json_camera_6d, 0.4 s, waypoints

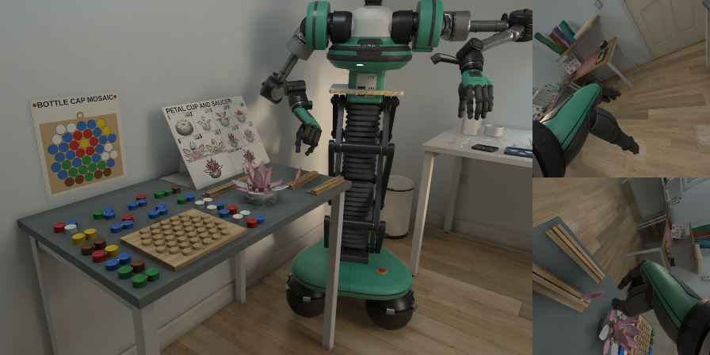R 123 -91 1319, -33 94 3, 79 29 -55, 10, tips 15 29 125, 15 65 126, 7 44 74, -10 40 66, -21 39 59. L 596 -187 1177, -3 98 19, 18 -18 97, 96, tips 15 12 123, 21 -106 124, 4 -106 125, -13 -107 122, -28 -104 102. Base. Camera 476, 1 -95 -32
{"right": {"position": [0.123, -0.091, 1.319], "rotation": [0.526, 0.154, 0.837, 0.785, 0.291, -0.547], "gripper": 0.010, "thumb": [0.015, 0.029, 0.125], "index": [0.015, 0.065, 0.126], "middle": [0.007, 0.044, 0.074], "ring": [-0.010, 0.040, 0.066], "little": [-0.021, 0.039, 0.059]}, "left": {"position": [0.596, -0.187, 1.177], "rotation": [-0.982, -0.067, 0.175, 0.185, -0.178, 0.967], "gripper": 0.096, "thumb": [0.015, 0.012, 0.123], "index": [0.021, -0.106, 0.124], "middle": [0.004, -0.106, 0.125], "ring": [-0.013, -0.107, 0.122], "little": [-0.028, -0.104, 0.102]}, "base": [0.000, 0.000, 0.000]}

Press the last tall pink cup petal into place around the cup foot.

{"right": {"position": [0.126, -0.062, 1.325], "rotation": [0.494, 0.145, 0.857, 0.810, 0.281, -0.515], "gripper": 0.011, "thumb": [0.015, 0.028, 0.125], "index": [0.015, 0.065, 0.126], "middle": [0.007, 0.044, 0.074], "ring": [-0.010, 0.040, 0.066], "little": [-0.021, 0.039, 0.059]}, "left": {"position": [0.596, -0.188, 1.177], "rotation": [-0.982, -0.066, 0.176, 0.185, -0.178, 0.967], "gripper": 0.096, "thumb": [0.015, 0.012, 0.123], "index": [0.021, -0.106, 0.124], "middle": [0.004, -0.106, 0.125], "ring": [-0.013, -0.107, 0.122], "little": [-0.028, -0.104, 0.102]}, "base": [0.000, 0.000, 0.000]}
